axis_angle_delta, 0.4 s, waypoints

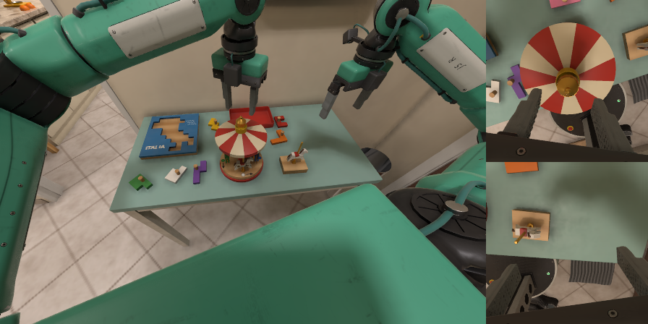R 385 -431 239, 0 0 -100, 0 -100 0, 110. L 469 -158 261, 0 0 -100, -72 -70 0, 57. Camera 123 -30 517, 55 -22 -81, -37 -93 0

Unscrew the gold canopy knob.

right position: 0.0 0.0 0.0; rotation: -0.71 -0.70 -0.02 0.1
left position: 0.0 0.0 -0.3; gripper: 4.7
